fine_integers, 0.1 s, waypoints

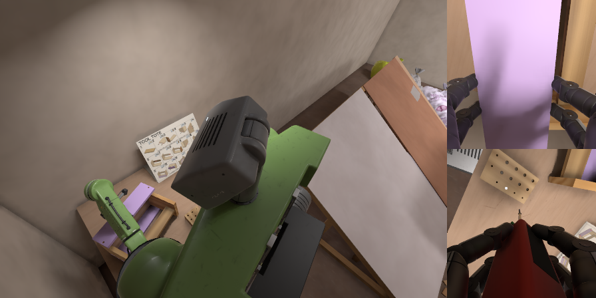R 315 -208 281, 20 -3 -98, 91 37 18, 18, tips 21 -16 144, 18 18 146, -18 16 145, -18 -16 145. L 539 116 219, 0 0 -100, -99 -16 0, 78, tips 19 39 146, 18 -55 148, -18 -54 147, -18 40 146. Base. Camera -54 210 1158, 36 -57 -74, -82 -56 3
31462,-20784,28135,16593,24434,1384,1816,2132,-1568,14436,1842,1848,14588,-1842,1556,14503,-1842,-1645,14532,53864,11613,21854,-23892,20373,-69,7827,1883,3946,14628,1842,-5482,14831,-1842,-5373,14700,-1842,4036,14618,0,0,0

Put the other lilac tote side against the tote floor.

31462,-20879,28204,16591,24441,1363,400,1761,1659,12458,1942,-3144,10891,-1742,-3046,11003,-1742,3062,11031,53901,11202,20611,-23936,20366,-6,6390,1874,1127,13900,1842,-587,14115,-1842,-80,13611,-1842,-760,12857,-12,45,-1
